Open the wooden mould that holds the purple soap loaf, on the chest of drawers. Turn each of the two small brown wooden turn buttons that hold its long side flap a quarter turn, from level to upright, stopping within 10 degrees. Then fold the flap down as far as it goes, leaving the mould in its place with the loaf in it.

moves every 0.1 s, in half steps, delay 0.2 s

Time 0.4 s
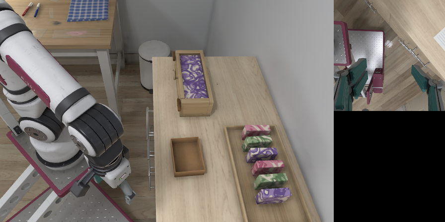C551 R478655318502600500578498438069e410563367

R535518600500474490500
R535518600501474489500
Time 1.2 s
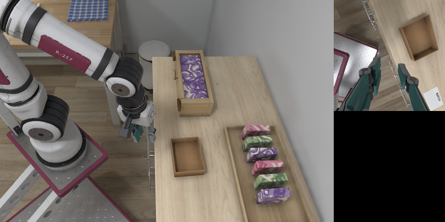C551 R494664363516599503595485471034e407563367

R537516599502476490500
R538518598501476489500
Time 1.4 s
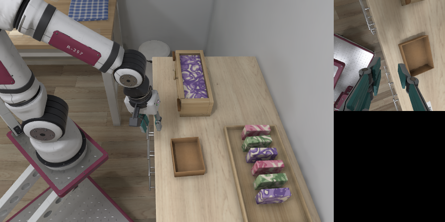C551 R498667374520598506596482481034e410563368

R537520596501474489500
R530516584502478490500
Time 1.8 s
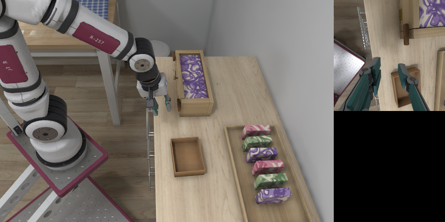C551 R506672395525596509597475498034e420562371

hold
hold
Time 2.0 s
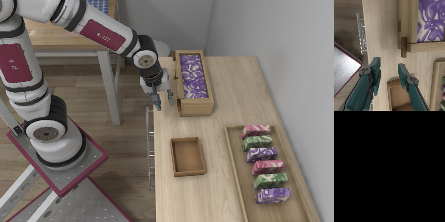C551 R507673399526596511596474501034e423563372

R499496498502498499500
hold
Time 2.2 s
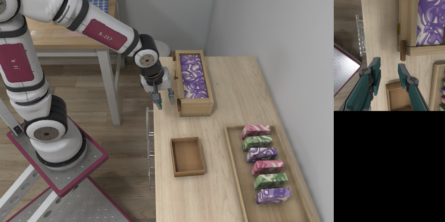C551 R507673400526596511596474501034e423563372

R504500499
R523514497
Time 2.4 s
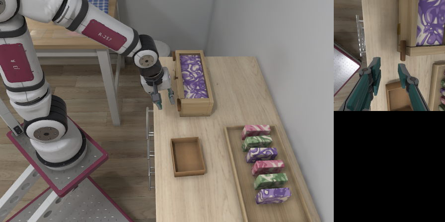C551 R507673400526596511596473502034e423563372

R535528495
R527536499
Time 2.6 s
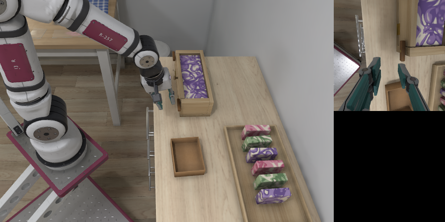C551 R510675399527596512596473502034e426563372

R514536499
R503532497
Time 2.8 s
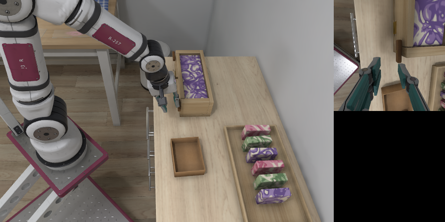C551 R513679399526596512596473502034e432564374

R497526497500500497500
R497524500
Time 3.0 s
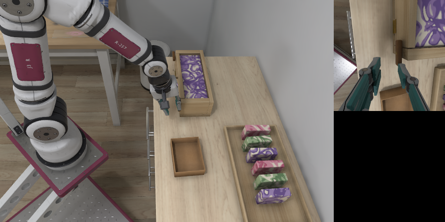C551 R514683399526596512596473502034e435564375

R495522504
R494516508
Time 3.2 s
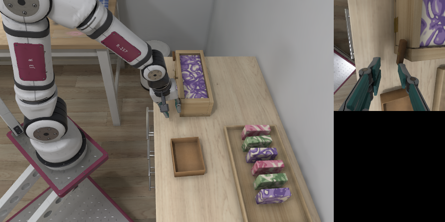C551 R514686399527595512596472502034e437565375

R494510512
R499504514
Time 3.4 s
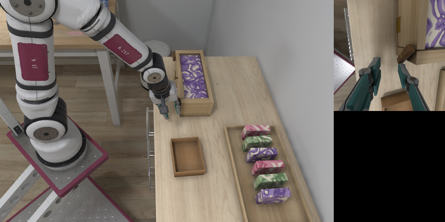C551 R513688400527595512596472502034e439565376

R499500514
R499498508
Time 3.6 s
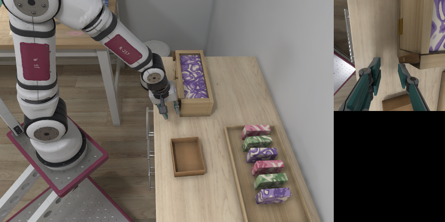C551 R513689401527596511596472502034e439565377

hold
hold
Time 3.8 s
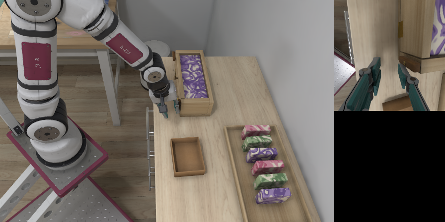C551 R513690402527596511596472502033e440565377

R486490499
R474480500
R468464524
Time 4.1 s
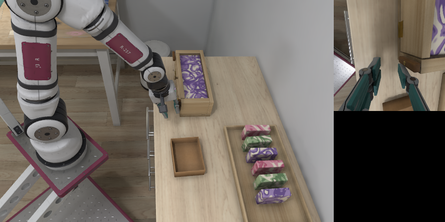C551 R513690402527596511596472502034e439565377

R468454552
R473454571
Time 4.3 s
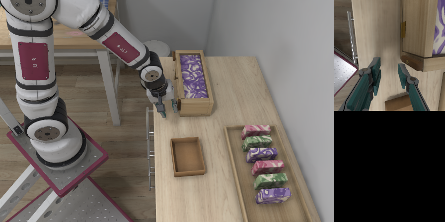C551 R510687403527595511596472502034e434564376

R480460583
R489470594
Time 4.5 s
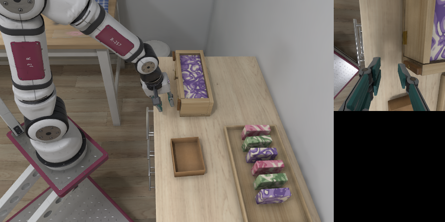C551 R507683408528595512596472502034e431564376

R497478598
R501482600
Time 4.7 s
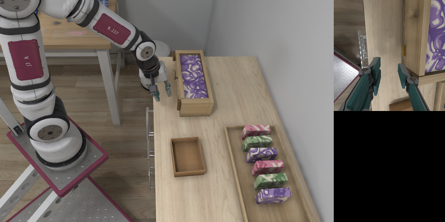C551 R504678420528595511596472502034e430564378

R501484600
R503484598
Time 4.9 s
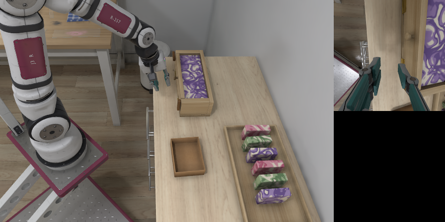C551 R504677428527596511596472502034e432564380

R502482601e537514539
R501482600
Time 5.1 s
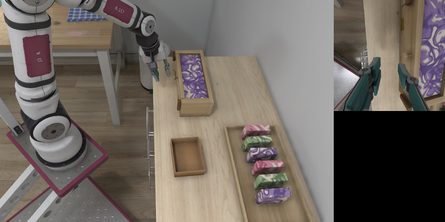C551 R504675442527596511596472502034e437566387

R502484591
R500490572
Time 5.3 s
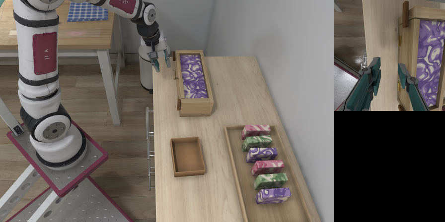C551 R505674454527596511596472502034e441568391

R498492548
R498494523
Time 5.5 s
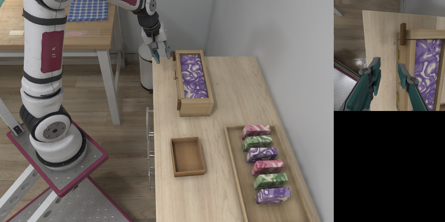C551 R505673461527596511596472502034e442569394

R499496506
hold
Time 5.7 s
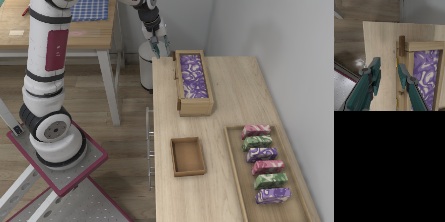C551 R504672468527596511596472502034e444570398

hold
hold
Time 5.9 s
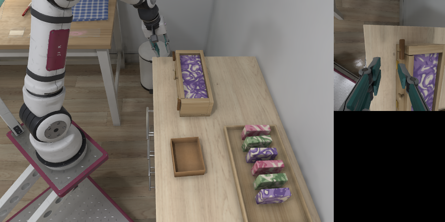C551 R504672468527596511596472502034e444570398

hold
hold
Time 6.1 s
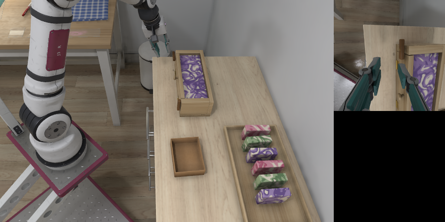C551 R505672468527596512596472502034e444570398

R499492496
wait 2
R499498498
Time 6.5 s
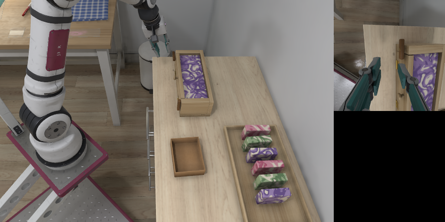C551 R505671468527595512596472502034e444570397

hold
R506506498
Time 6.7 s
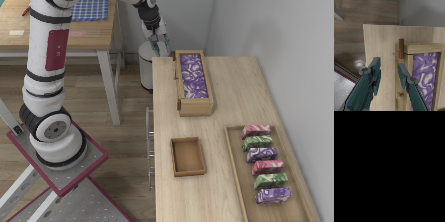C551 R505672468527596512596472502034e444570397

R521526501
R533542502501500502500
R525544503
